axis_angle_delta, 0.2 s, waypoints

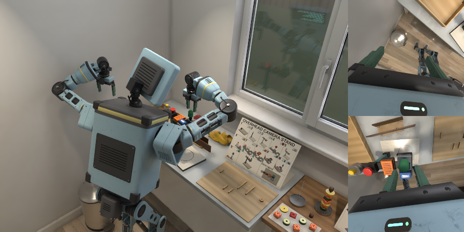R 437 -165 392, 1 1 -100, -29 -96 -1, 45. L 333 421 405, 0 1 -100, 1 -100 -1, 110. Base. Camera -996 -820 1370, 73 40 -55, 48 -88 0

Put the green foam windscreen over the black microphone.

right position: -1.5 -2.8 2.7; rotation: -0.04 0.14 -0.99 0.5
left position: 0.0 0.0 0.0
